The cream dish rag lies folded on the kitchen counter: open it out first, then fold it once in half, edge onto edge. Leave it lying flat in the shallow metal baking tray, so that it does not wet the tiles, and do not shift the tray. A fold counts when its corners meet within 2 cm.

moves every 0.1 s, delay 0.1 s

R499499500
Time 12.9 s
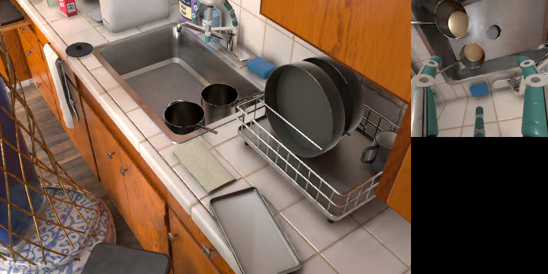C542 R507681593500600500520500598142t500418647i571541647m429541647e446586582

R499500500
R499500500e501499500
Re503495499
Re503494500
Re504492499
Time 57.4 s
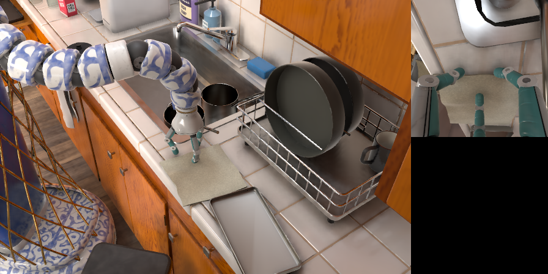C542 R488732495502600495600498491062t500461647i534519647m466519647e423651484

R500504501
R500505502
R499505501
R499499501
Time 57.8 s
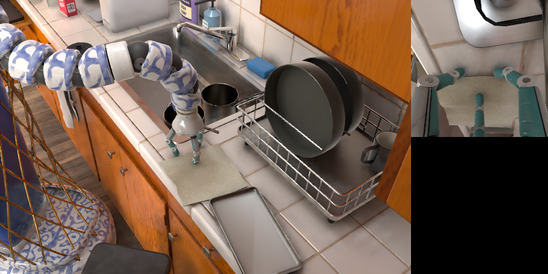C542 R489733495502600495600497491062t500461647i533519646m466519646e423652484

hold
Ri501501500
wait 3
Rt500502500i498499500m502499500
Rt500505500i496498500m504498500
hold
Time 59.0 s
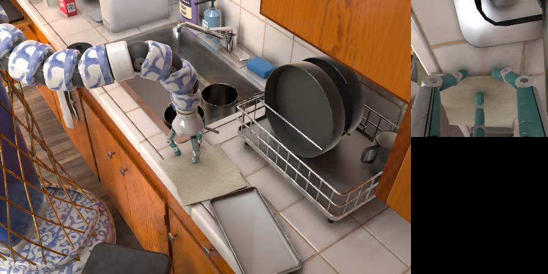C542 R488733495502600495600497491049t500468647i529516646m471517646e423652484

Rt500505500i496498500m504498500
Rt500505500i496498500m504498500
Rt500505500i496498500m504498500
Rt500505500i496498500m504498500
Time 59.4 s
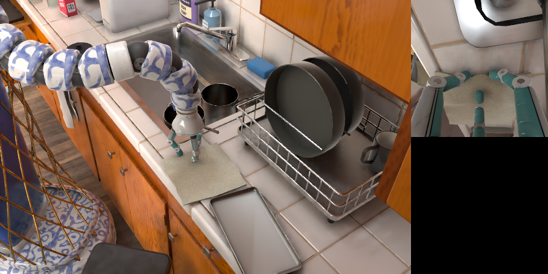C542 R488733495502600495600497491039t500474647i524514646m475515646e423652484

Rt500505500i496498500m504498500
Rt500505500i496497500m504498500
Rt500505500i496497500m504497500
Rt500505500i496497500m504497500
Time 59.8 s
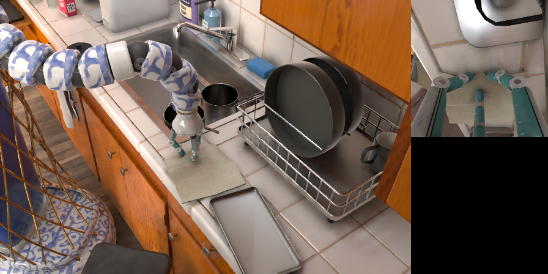C542 R488733495502600495600497491030t500480647i520512647m478513647e423652484

Rt500505500i495498500m505497500
Rt500505500i495498500m505498500
Rt500506500i495497500m505498500
Rt500506500i495497500m505498500
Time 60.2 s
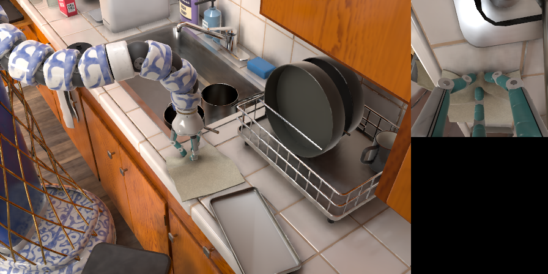C542 R488733495502600495600497491019t500486647i516509647m482510647e423652484

Rt500506500i494497500m505498500
Rt500506500i494497500m505497500
Rt500507499i494496499m506497499
Rt500502499i493495499m502499499
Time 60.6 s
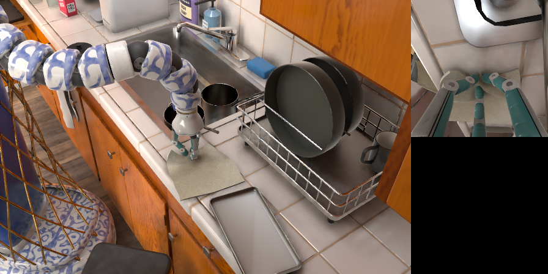C542 R488732495502600495600497491012t500491648i512508648m484509648e423651484

R499501501t500505497i495496497m506497497
Rt500514492i484490490m516491491
Rt500522488i476485482m525486485
Rt500525484i471482477m529484480
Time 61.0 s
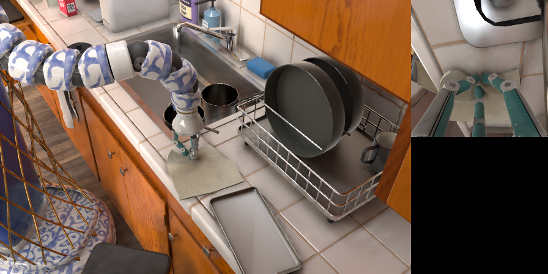C542 R488732495502600495600497491007t500492647i510507648m486507647e423652484

Rt500524485m527485481
Ri472482478
hold
hold
R500493499501500501500
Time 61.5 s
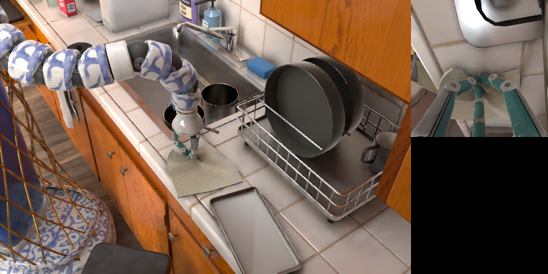C542 R488732495502600495600497491005t500493647i509507647m488506646e423652484

R501485497503500501500
R503478494504500502500
R505475491504500502500
R507473486503502501500
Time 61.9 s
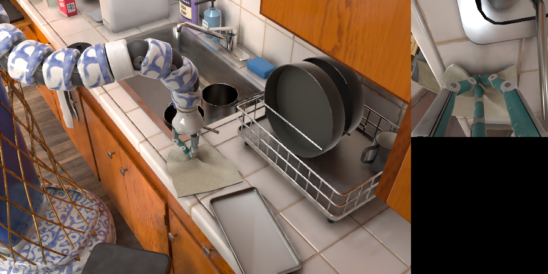C542 R489728493501600498600499491005t500493647i509507647m488506646e424648481

R508474481501505501500
R509479477500506501500
R511485474500505500500
R512492474500503500500
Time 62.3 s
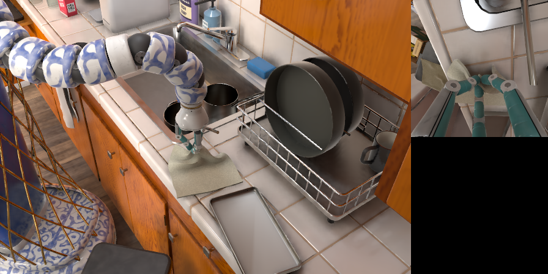C542 R492720486499600500599501486005t500493647i509507647m488506646e427643477

R511498476
R507501485
R502501493
hold
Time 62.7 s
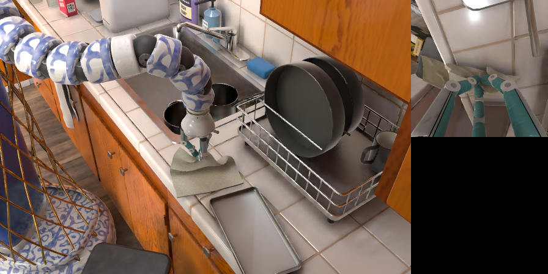C542 R496719479499600501599501484005t500493647i509507647m488506646e430642477

hold
hold
hold
hold
R502503495499504499500
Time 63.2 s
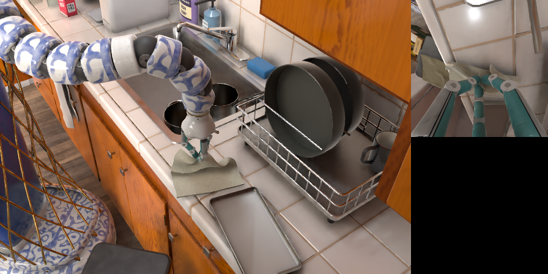C542 R496719478500600500599501484005t500493647i509507647m488506646e430642476

R505506488499507499500
R507510483499508499500
R507511482500507500500
R507513484500505500500
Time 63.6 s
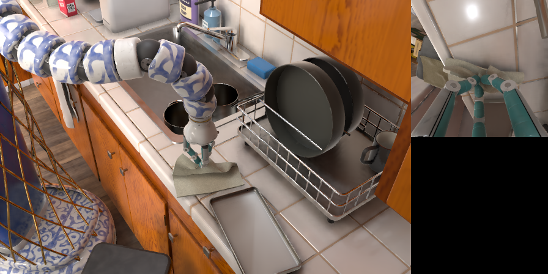C542 R497723473500600500597500476005t500493647i509507647m488506646e432642477

R507513487
R504516490499501499500
R502516493t500523485m525487482
R501512494t500517490i479486485m520490488
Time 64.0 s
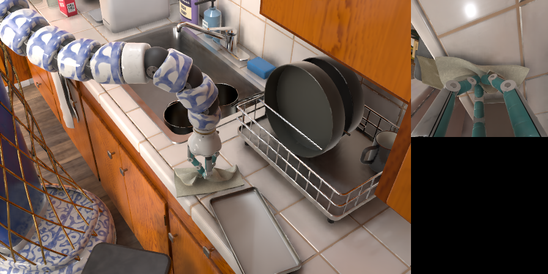C542 R500728469500600500596500474005t500493647i509507647m489505646e436643479

R502505495t500503496i492494494m508496496
R503500495t500490499i505501499m497503500
R502498495t500493499i503500499m499502501e507495503
R502498495t500484500i510506499m491508501
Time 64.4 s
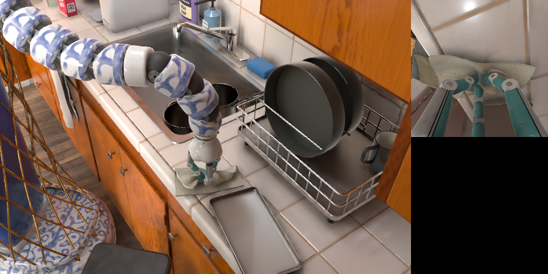C542 R501730466500600500597500474012t500487646i512507646m487506646e437643480

R502497496t500490500i507505500m493506501
R501497495t500488500i511507500m488508500
R501496495t500496500i506503500m494503500
R501496494t500491500i509505500m491505500
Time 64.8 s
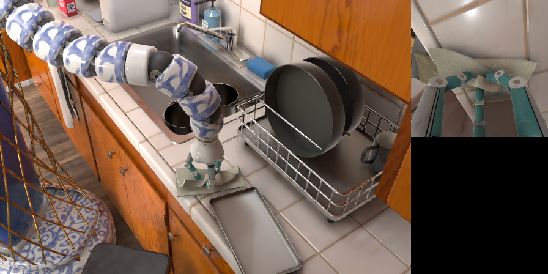C542 R501729464500600500596500474037t500473646i522513646m477514646e439641480

R502496495t500494500m495503500
R502496495t500490500i509505500m492505500
R501497496
R500497497
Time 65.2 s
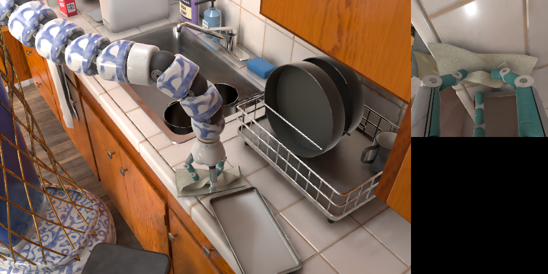C542 R502728462500600500597500474056t500463646i531518646m469518647e440640480

R500496499
R500488501
R500479503t500499500i501501500m499501500
R498473510
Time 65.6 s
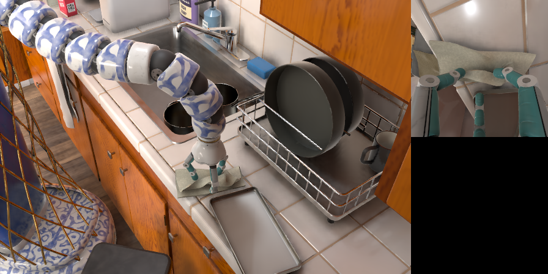C542 R503725462500600500596500474060t500462646i533519646m467519647e439639479

R497473518m499500500
R495478523
R496482525
R497489517
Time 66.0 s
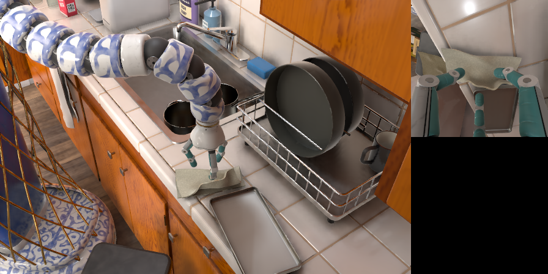C542 R501717468501600499597499474061t500461646i533519646m467519647e436637477

hold
R499498504
hold
hold
hold
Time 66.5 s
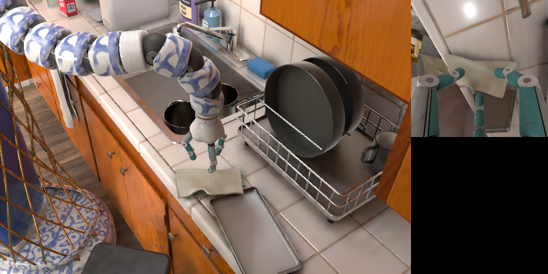C542 R501716470500600500596499474061t500461646i533519646m467519647e436637478

R504508507495501499500t500504500i496498500m504498500
R509517512491502498500
R512524516488503497500t500501500i499500500m501500500
R512523515488503497500t500505499i494496499m507496498
R507521511491502498500t500500501i500500501m501499500
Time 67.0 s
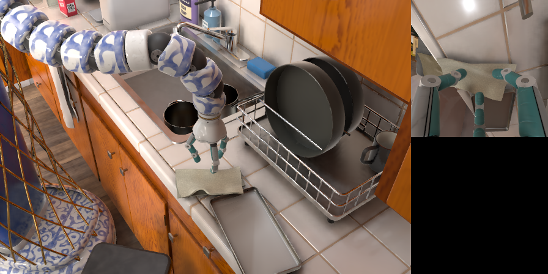C542 R505721473502599490596495472055t500464646i530518646m469518647e438640488

R504518507t500505499i494496498m506496498
R502515504t500500501i501501501m498501501
R501513503e505503512
R499513502e504503510
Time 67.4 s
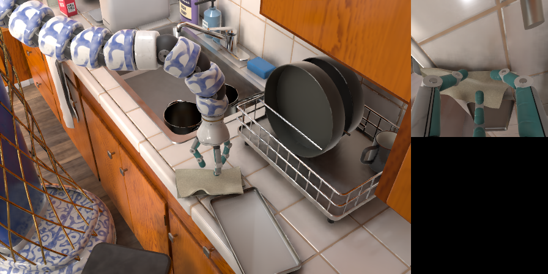C542 R507728475503599484595493471048t500467646i527516646m473516646e440643494

R499512502t500505500i496498500m504498500
R500507503t500506500m504498500
R499503503t500506500i495497500m504498500
Rt500506500i496497500m504498500
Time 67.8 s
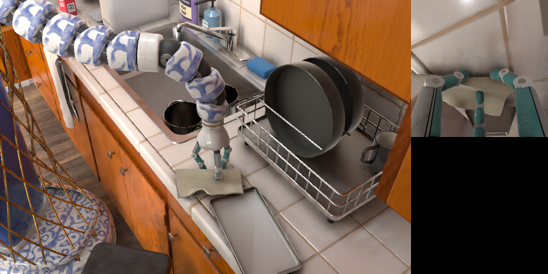C542 R507732476503599484595492471042t500471647i525515647m474515646e441643496

R498500503t500506500i496497500m504498500
Rt500506500i496497500m504497500
R499499503t500506500i496497500m504497500
R499499503t500506500i495498500m504497500
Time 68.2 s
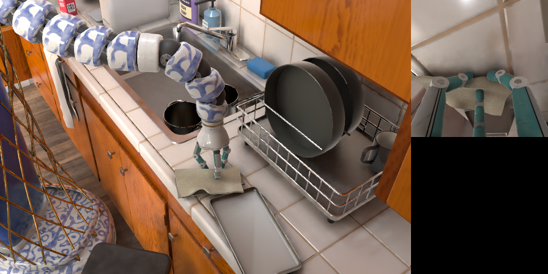C542 R507732476503599484595492471031t500479647i521512647m478513647e441644496

R498499503t500506500i495498500m505497500
R499499503t500506500i495498500m505497500
R499499503t500506500i495497500m505497500
R499499504t500506499i495497499m505497499
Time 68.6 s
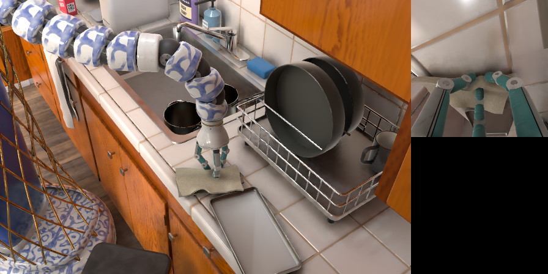C542 R506732477503599484595492471020t500486647i516509647m482510647e440644496

Rt500507499i494497499m506497499
R499499503t500507499i494497499m506497499
R499499503i494496499m505496499
R499500503t500502499i493495499m502498499
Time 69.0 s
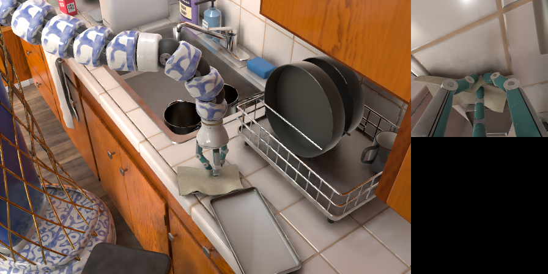C542 R506732477503599484595492471013t500490648i513509648m485510648e440644496

R499500503t500511495i488492493m512492494
R499500503t500519489i478486485m521487486
R499500503t500525484i472483477m528483479
Rt500524485i473482478m527483480
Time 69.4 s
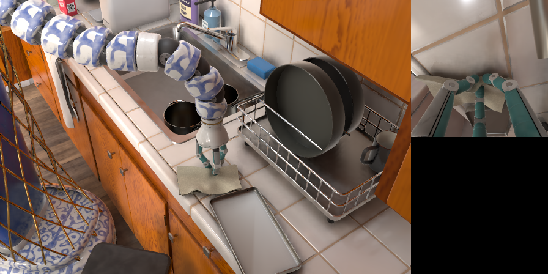C542 R506732478503599484595492471009t500492647i511508648m488509646e440644496

Ri474482479m524483482
hold
hold
hold
R498497503504497501500
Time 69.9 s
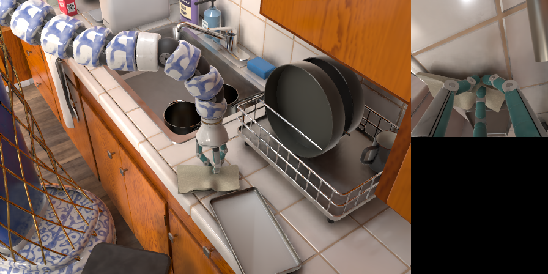C542 R506732478503599484595492471007t500493646i509509647m490509645e440644497

R496493506509494502500
R495491507512490503500
R494491508512487503500
R492494508509484503500
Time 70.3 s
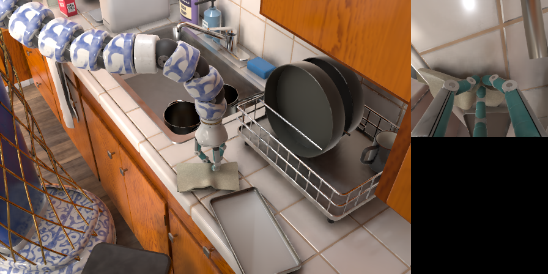C542 R505730480501600496598498480006t500492647i509509647m491509645e439644490

R491496508505482502500
R492498508502480501500
R491500507500479500500
R491503507500479500500
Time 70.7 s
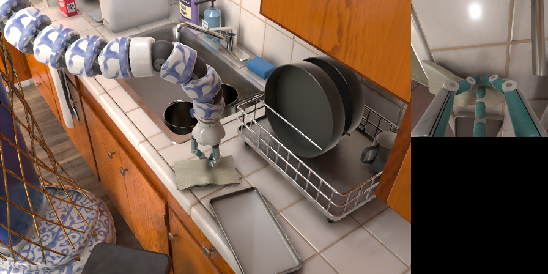C542 R502729483500600500600500503006t500492647i508509647m490508645e437645487

R490504507500480500500
R491504507500481500500
R491504506500484500500t500523486i476482480m523485484
R492502506500489500500t500517490i482485486m518488489
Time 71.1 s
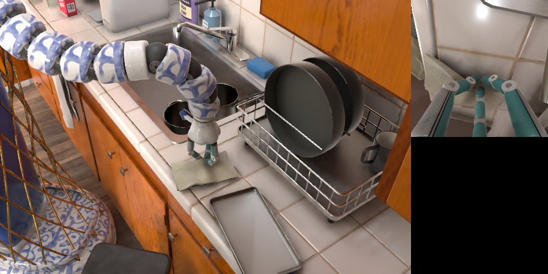C542 R499731485501600499597500526005t500492647i508509646m490507645e433648485

R492500508t500504496i495493495m507495497
R491500509t500495499i504498499m498499501
R490500510t500493499i506500500m496501501
R490500509t500492500i508502501m494503502
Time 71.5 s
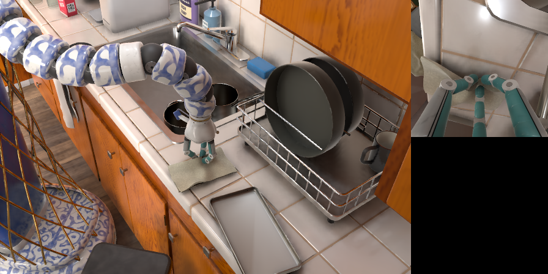C542 R496731488501600499595499531011t500486647i511507646m488507646e430650485

R490500508t500491500i508503501m492504502
R491499508t500494500i505503500m492504501
R491499509t500496500i504503500m491504500
R491499509t500497500i503503500m492504500
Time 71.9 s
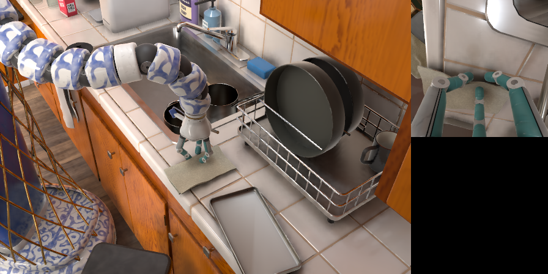C542 R493731490501600499595500531029t500478647i518510647m479512647e427651484

R491499509t500495500i505503500m492505499
R491499509m494504499
R490499509t500494500i506503500m495503499
R490499509i505503500m499501500
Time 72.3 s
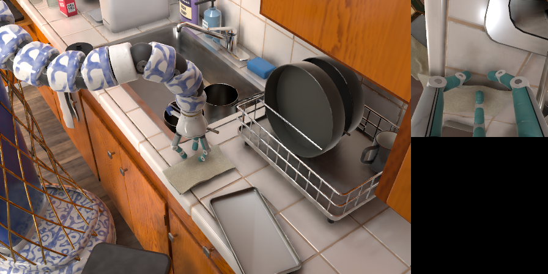C542 R490731493501600499595499530043t500472647i523513647m471516646e425653483

R490498508m502499501
R493492506
R496485502t500493500i506503500m497502500e500490494
R501478495t500492500i507504500m494504500
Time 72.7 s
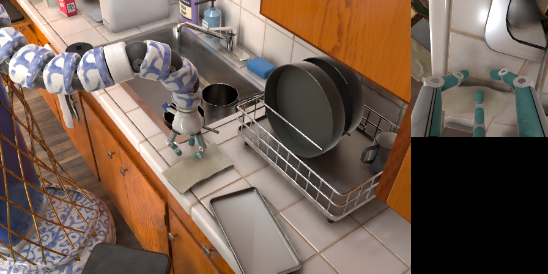C542 R488729495501600499595499530048t500468647i528516647m472516647e423652482

R506474487t500493500
R511476477
R515479470
R514484469
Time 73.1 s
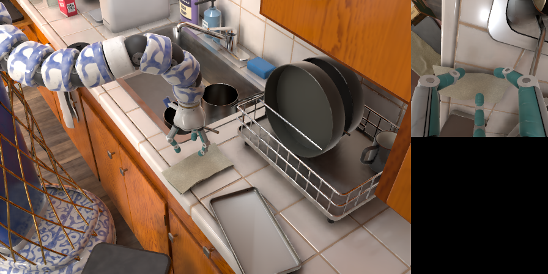C542 R491721488501600500595500530062t500461647i534519647m467520647e426646478

R512487473
R507491484500500500500
R504494493
R500498499
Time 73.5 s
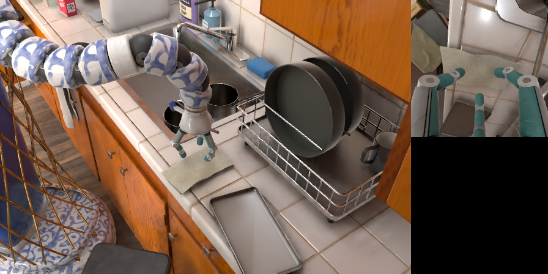C542 R495717480500600500595500530062t500461647i534519647m466520647e428643476

hold
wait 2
R498507499
R496516497
R494522496
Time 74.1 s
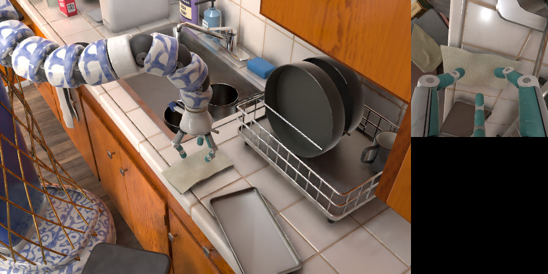C542 R494719480500600500595500530062t500461647i534519647m466520647e428644476

R493524496
R493522496
R494519496
R497512498
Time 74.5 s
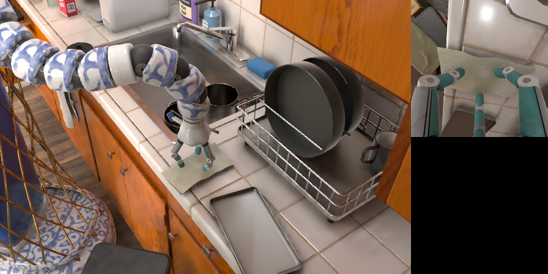C542 R492727478500600500595500530062t500461647i534519647m466520647e426649476

hold
R500500501
hold
hold
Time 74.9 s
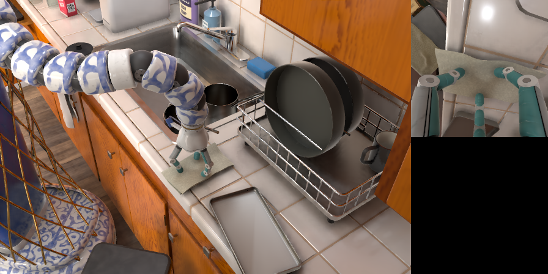C542 R492730478500600500595500530062t500461647i534519647m466520647e426649476

hold
hold
R500499502
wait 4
R499501501
R499503501
R499504501
R499504501
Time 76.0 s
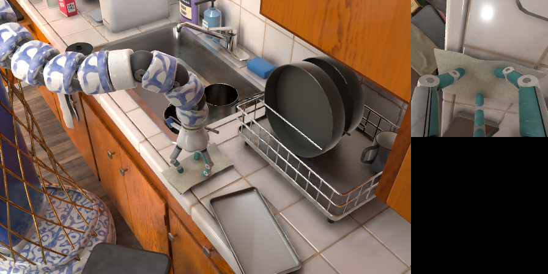C542 R492731478500600500595500530062t500461647i534519647m466520647e426650477

R499505501
R499505501
R499506501
R499498501
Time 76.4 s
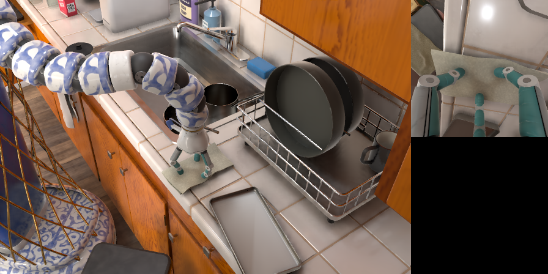C542 R492732478500600500595500530062t500461647i534519646m467519647e426650477

hold
hold
hold
Ri500501500
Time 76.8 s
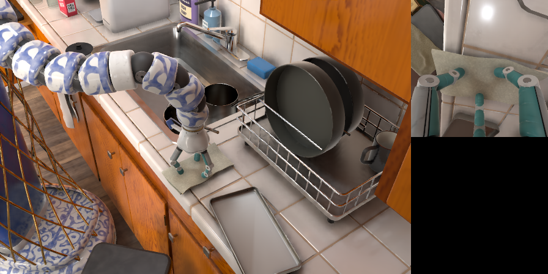C542 R492731478500600500595500530062t500461647i534519646m466520647e426650477

hold
R500500502500496500500
R502500502499489500500
R504500502499483500500m499500500
R505500502500480500500i500500501
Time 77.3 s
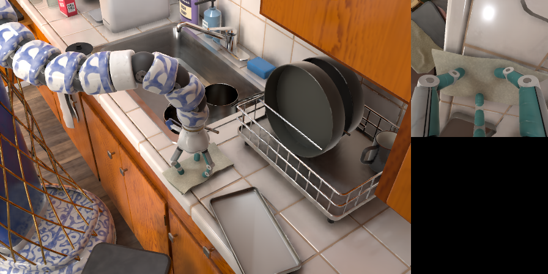C542 R493731478500600500592500540062t500461647i534520646m466519647e427650478

R505500502500479500500
R505500502500479500500
R505501503499478500500
R506501503499478500500
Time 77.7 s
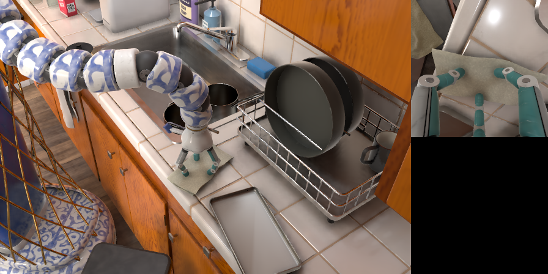C542 R495731478500600500579500562062t500461647i533520647m466519647e429650480

R506500503499478500500i501500500
R506499503500479500500
R506499503500479500500i502500500m500501500
R507499503500479500500
